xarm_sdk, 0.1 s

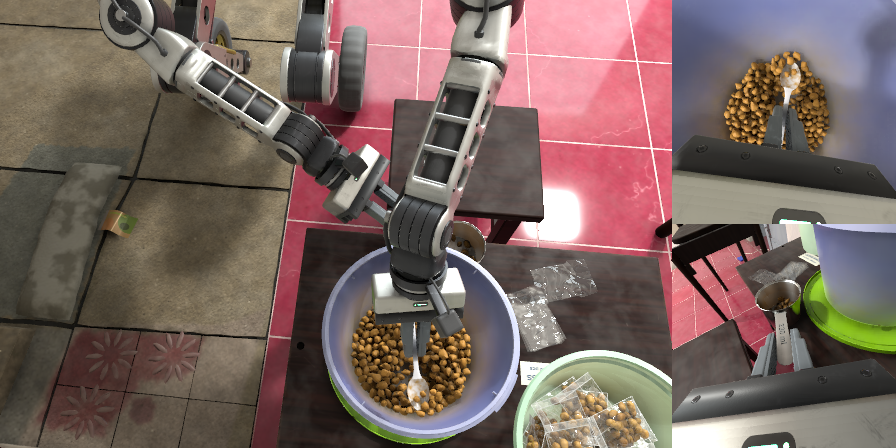R 464 309 407, 34 82 -47, 92 -38 0, 20. L 666 331 430, 46 8 -88, 17 -98 0, 7. Camera 833 256 1176, -42 -6 -91, -10 99 -2
right.set_servo_cartesian([464.2, 308.9, 407.5, 179.6, -61.9, 68.0])
right.set_gripper_position(152)
left.set_servo_cartesian([665.7, 331.4, 430.3, -179.8, -27.8, 9.9])
left.set_gripper_position(54)

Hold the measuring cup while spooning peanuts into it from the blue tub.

right.set_servo_cartesian([464.2, 308.8, 407.3, 179.5, -61.9, 68.0])
right.set_gripper_position(80)
left.set_servo_cartesian([665.2, 331.4, 446.0, -180.1, -30.4, 10.0])
left.set_gripper_position(0)
